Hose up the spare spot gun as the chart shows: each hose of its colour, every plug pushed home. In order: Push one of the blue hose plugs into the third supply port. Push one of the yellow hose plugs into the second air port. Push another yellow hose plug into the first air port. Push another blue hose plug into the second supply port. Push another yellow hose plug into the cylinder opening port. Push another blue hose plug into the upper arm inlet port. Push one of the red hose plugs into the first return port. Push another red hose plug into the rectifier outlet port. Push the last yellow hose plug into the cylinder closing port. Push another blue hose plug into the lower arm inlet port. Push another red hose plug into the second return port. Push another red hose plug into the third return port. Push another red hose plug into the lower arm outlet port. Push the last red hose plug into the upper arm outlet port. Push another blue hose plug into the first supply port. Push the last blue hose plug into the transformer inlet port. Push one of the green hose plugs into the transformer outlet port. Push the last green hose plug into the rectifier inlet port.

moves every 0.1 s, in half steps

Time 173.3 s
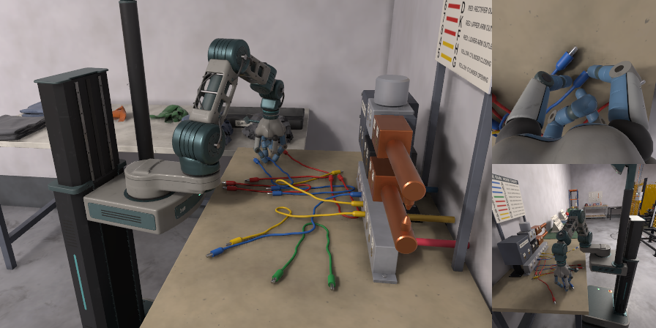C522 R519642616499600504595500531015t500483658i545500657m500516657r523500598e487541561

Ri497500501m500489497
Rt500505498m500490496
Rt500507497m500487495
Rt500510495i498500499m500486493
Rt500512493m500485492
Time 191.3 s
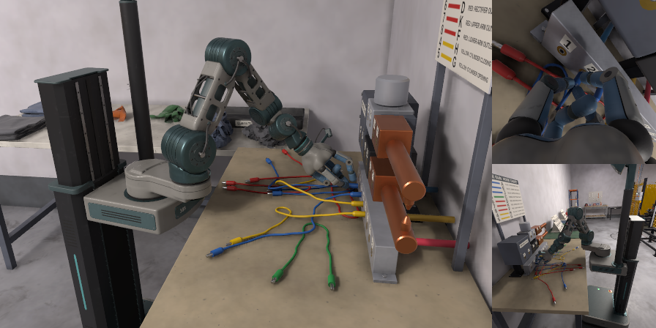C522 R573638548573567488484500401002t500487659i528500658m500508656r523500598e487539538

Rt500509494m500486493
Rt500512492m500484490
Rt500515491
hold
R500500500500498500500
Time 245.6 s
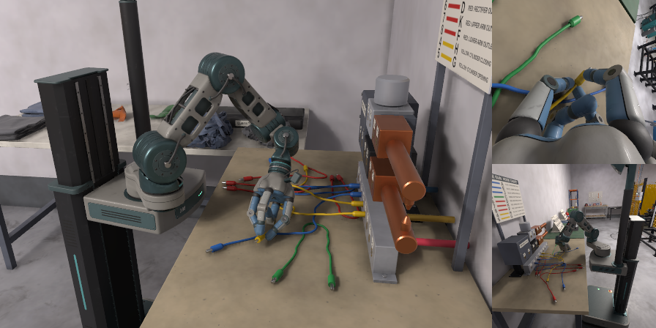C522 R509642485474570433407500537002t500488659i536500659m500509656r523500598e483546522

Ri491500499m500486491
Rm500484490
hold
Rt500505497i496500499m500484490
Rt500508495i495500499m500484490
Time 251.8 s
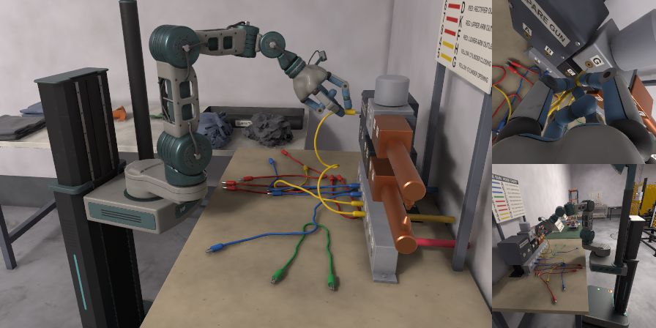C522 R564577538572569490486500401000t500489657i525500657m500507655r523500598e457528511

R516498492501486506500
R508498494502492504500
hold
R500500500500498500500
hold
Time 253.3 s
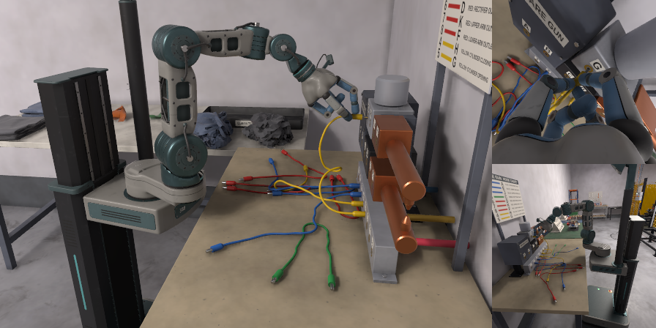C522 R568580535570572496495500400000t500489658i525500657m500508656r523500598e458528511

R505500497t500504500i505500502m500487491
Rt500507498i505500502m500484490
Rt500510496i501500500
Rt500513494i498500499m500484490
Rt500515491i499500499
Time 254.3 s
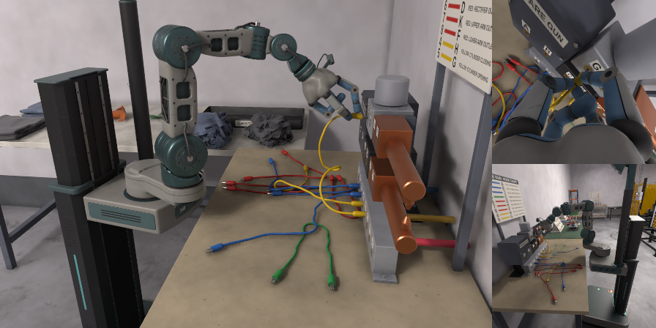C522 R569580535570572497495500400000t500488658i529500658m500506654r523500598e458528511

hold
hold
hold
hold
R493500499
R485500500
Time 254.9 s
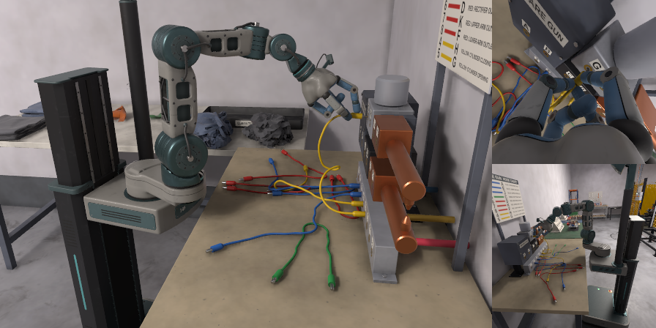C522 R568580535570572496495500400000t500489657i529500658m500506654r523500598e457528511

R487500501t500502501i499500499m500496499
R495500503t500504501m500493498
Rt500505501i498500498m500491497
Rt500509498i497500498m500489495
Rt500512495m500486492
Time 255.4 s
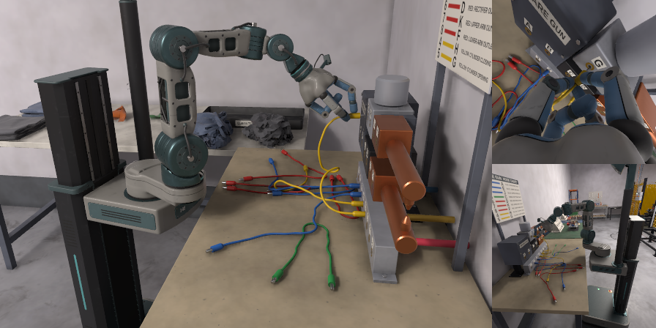C522 R566580536570572496495500400001t500488661i528500656m500508657r523500598e456528510

Rt500513492i498500500m500484490
R500498500501500497500
R497494504499498494500
R497492504499496489500
R498492505500496487500
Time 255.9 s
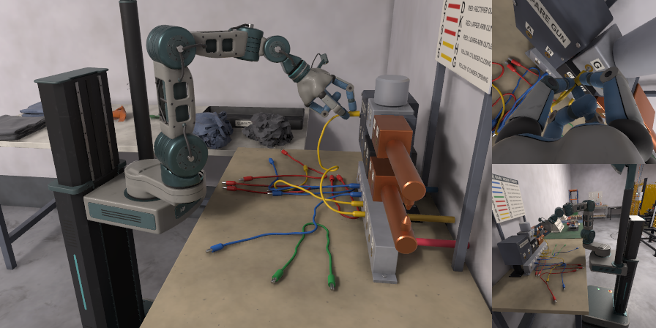C522 R566579536574567498497500400000t500488659i527500657m500507656r523500598e455528509

R499494503499498489500
R498496501
hold
hold
R503508496
R504514494
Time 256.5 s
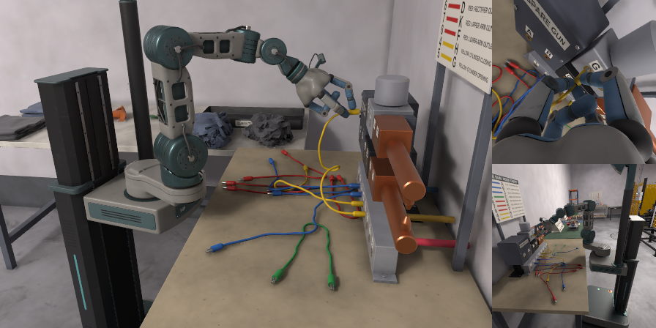C522 R566579536576565498497500400000t500488659i527500657m500507656r523500598e453528508

R506514493
R506510495
R507506497
R505504497
R504500500
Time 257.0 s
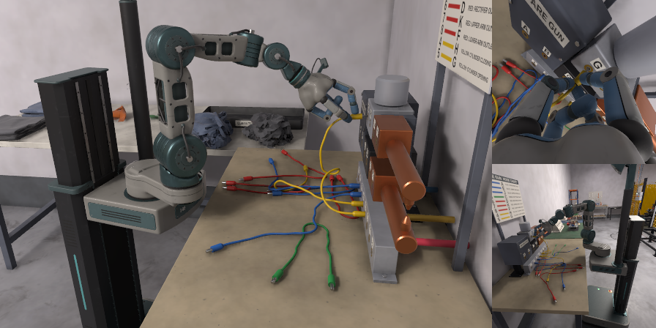C522 R568581535576565498497500400000t500488659i527500657m500507656r523500598e454528509

R504498500
Rt500504496i503500501m500494495
R504498498t500506495i505500503m500493495
Rt500508493i507500503m500492494
Rt500511492i506500503m500490493
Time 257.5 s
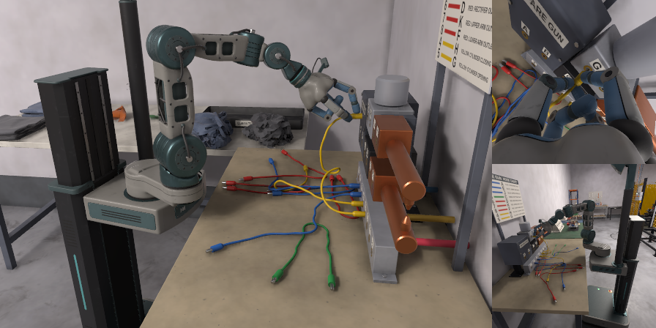C522 R568581535576565498497500400000t500487658i530500659m500506654r523500598e455528509

Rt500514492i503500501m500488492
R504498498502500504500t500517492i498500499m500486491
R506496499502498510500
R510494498502498510500
R518496496501500506500t500503500i494500497m500496499
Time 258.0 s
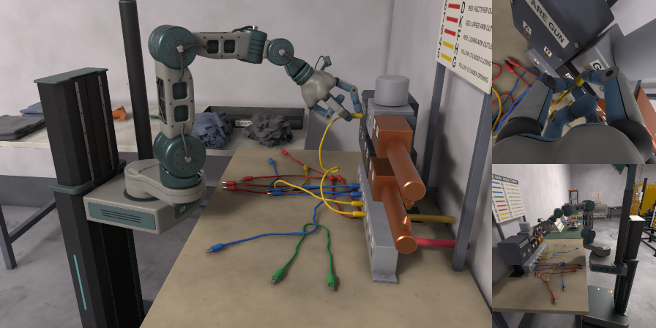C522 R569580535572569499498501400000t500489657i532500659m500507654r523500598e456528509

R523498494500500504500t500505500i491500496m500493498
R531498495t500507499i490500495m500491498
R532500494t500512496i489500495
R534502493t500518492i490500497m500490497
R527506496t500519489i490500499m500490494
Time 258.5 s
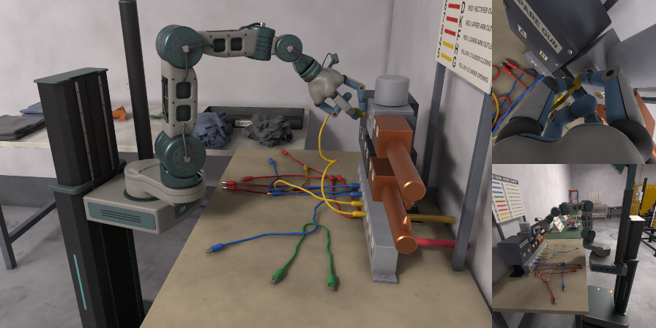C522 R574579534571570500499501400000t500490659i528500656m500504655r523500598e460528511

R518508496
R514504498t500498499i500500502m500502499
R514506498t500494500i502500503m500500498
Rt500491500m500499498
R513508499501500502500t500493500m500498497
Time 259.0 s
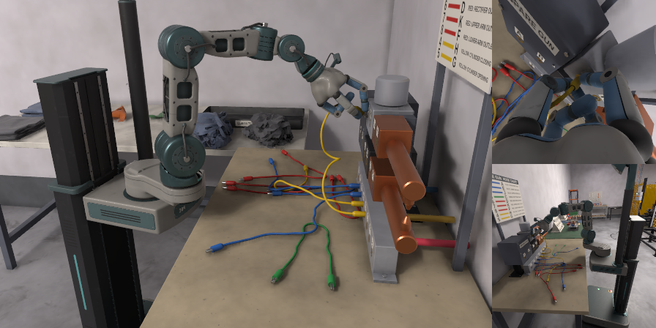C522 R575579534572569499498501400000t500487658i526500656m500505654r523500598e461528512

Rt500498499i505500503m500497496
Rt500507499i509500504m500497497
hold
R508506498
R506506499t500510497i505500501m500501503
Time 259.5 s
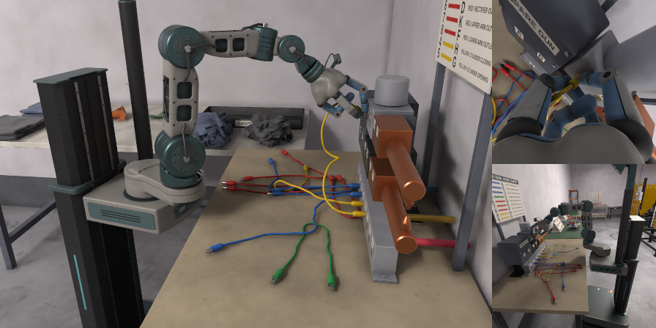C522 R575579534572570500499501400000t500485659i525500657m500502651r523500598e461528512

R502506499t500514495i507500501m500500502
R494504501t500518493i509500501m500498502
R487504501t500518492i508500501m500499501
R485502500t500511494
R487500500t500502498i499500501m500497498
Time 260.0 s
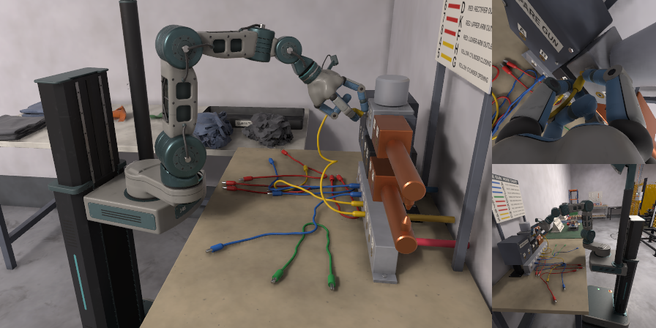C522 R572580534572570500498501400000t500493658i535500658m500506656r523500598e459528511

Rt500499499i492500500
Rt500499499i489500499m500497498
Ri487500498
Ri485500496
Ri484500494m500497498
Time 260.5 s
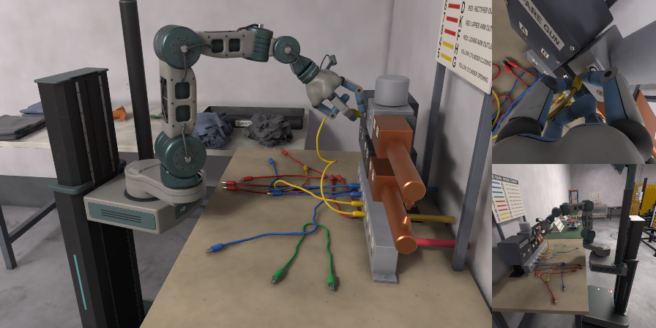C522 R571580534571570500498501400000t500489658i530500659m500505655r523500598e458528510

Rt500499499i487500495m500504501
Rt500489498i489500495m500508500
Ri491500495
Rt500489498i494500496m500508500
Rt500489497i499500497m500511502
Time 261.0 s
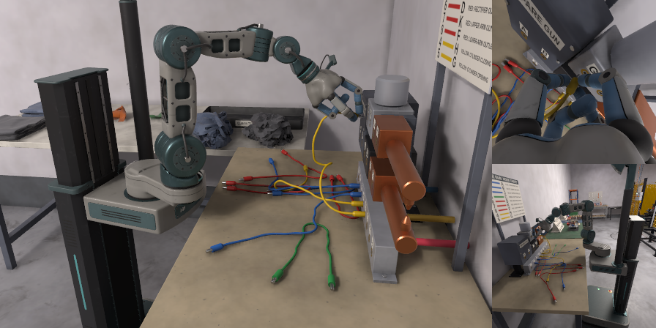C522 R571580534571570500498501400016t500477657i522500655m500512654r523500598e458528510

Rt500491499i505500501m500510503
Rt500500501i506500502
Rt500506502i505500503
Rt500508502i503500502
hold
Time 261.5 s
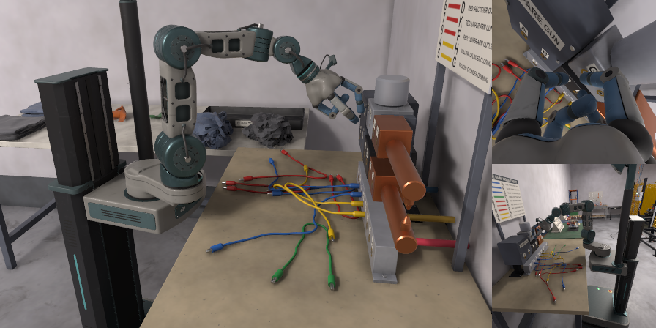C522 R571580534571570500498501400028t500475657i528500657m500522657r523500598e458528510

hold
hold
hold
hold
R492492502
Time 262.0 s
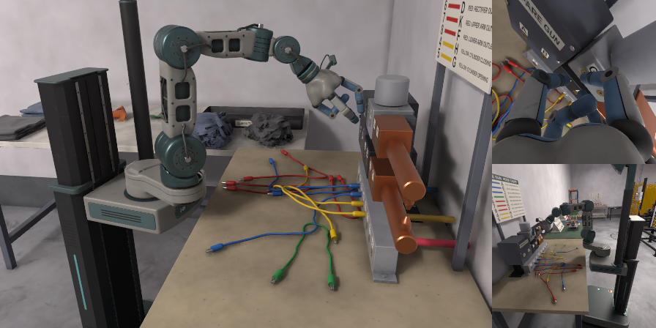C522 R571580534571570500498501400026t500477658i528500657m500522657r523500598e458528510

R482484499
R469472499
R458466495501502502500
R453480484500502509500
R456502467499504518500
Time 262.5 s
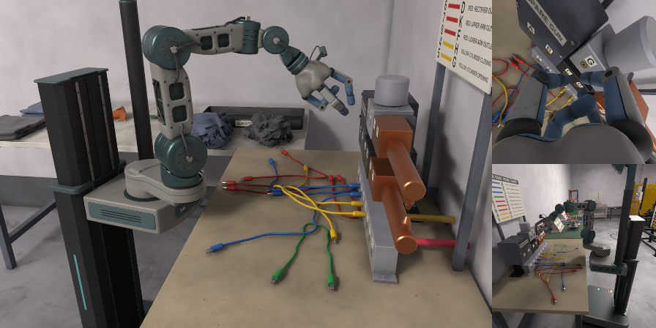C522 R562574533570572499498501400026t500478658i528500657m500522657r523500598e451528507

R462536447501506526500
R470564435503506534500
R473578427502508539500
R474582424501508539500
R473584424502508539500
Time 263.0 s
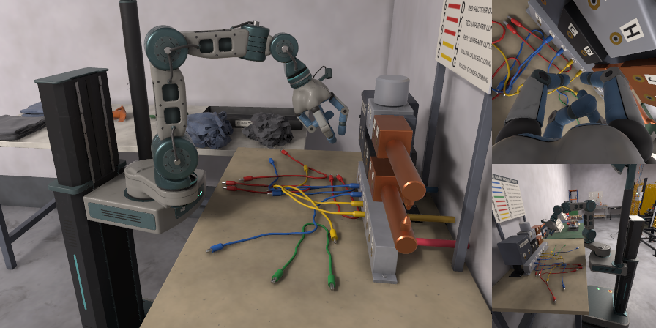C522 R553590516546589496491501400026t500478658i528500657m500522657r523500598e453528506

R474584424504508538500
R474584424504508538500e552512480
R474584426504506538500
R476582434504506533500
R483576449503506525500
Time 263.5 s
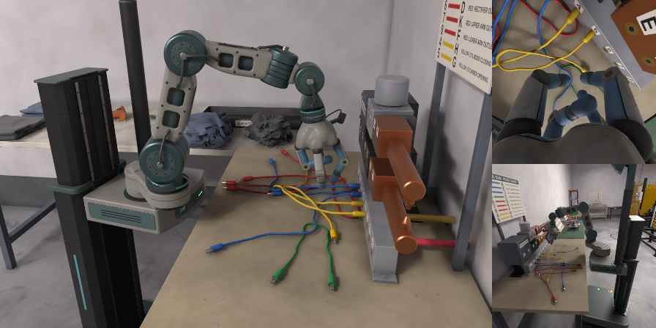C522 R545613497513599498485500401026t500478658i528500657m500522657r523500598e467531501

R487566468501504517500
R494554483
R497538495501500502500
R500522500
R500510500
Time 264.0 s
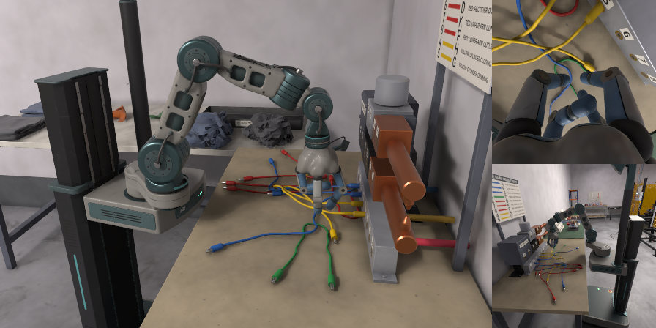C522 R544626492505600500483500401026t500478658i528500657m500522657r523500598e473534499

hold
hold
hold
R500500500500488500500
R500500500498470501500
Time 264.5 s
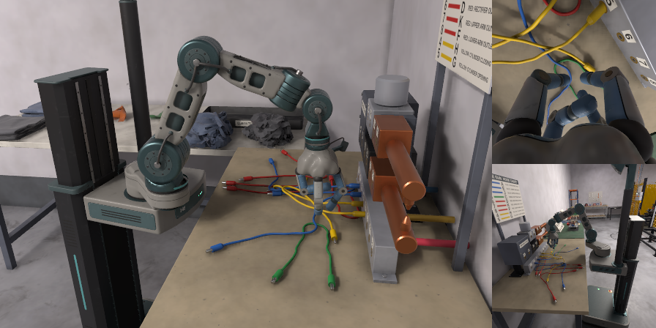C522 R544627492505600500489500401026t500478658i528500657m500522657r523500598e473534499

R500500500499446503500
R501500502501426502500
R500502500501410502500
R498502501501400502500
R501502502498396501500
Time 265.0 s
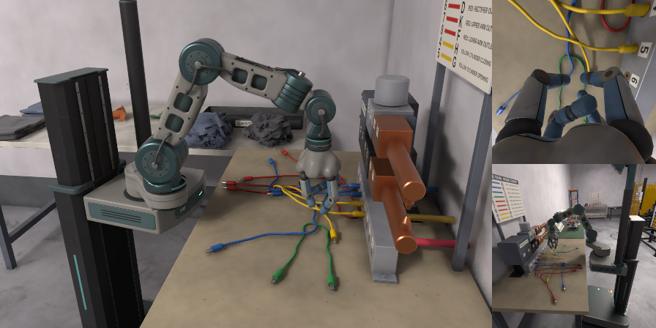C522 R543627493503600503562500421026t500478658i528500657m500522657r523500598e475535498

R501502502498396501500
R498502501498396501500
R498502501498396501500e504512494
R501504502498396501500
R501502502500396500500
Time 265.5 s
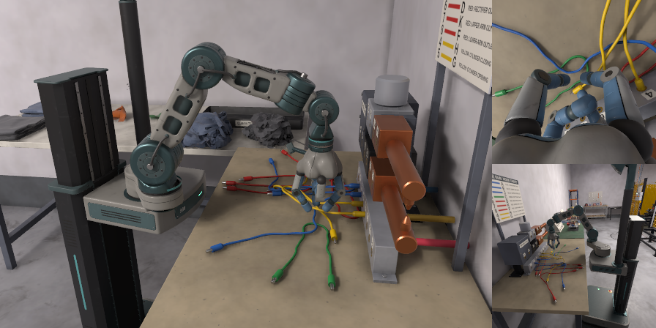C522 R543628493500600502600500505026t500478658i528500657m500522657r523500598e476537497

R501502502498396501500
R498502501498396501500
R499502503499396498500
R499502503499396498500
R499502503499396498500
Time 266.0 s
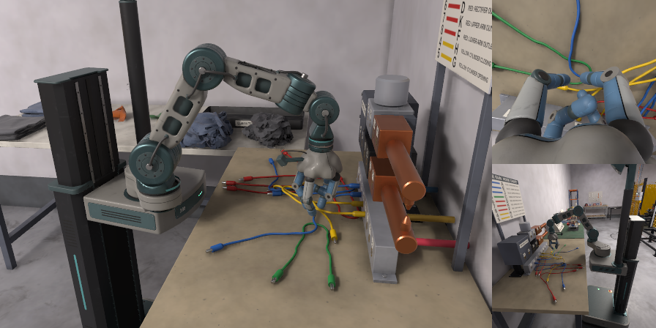C522 R543628494499600501552500585026t500478658i528500657m500522657r523500598e476538497

R499502503499396498500
R500504500497396499500
R503504501497396499500
R510506502496396497500e500510500
R515508500496396495500
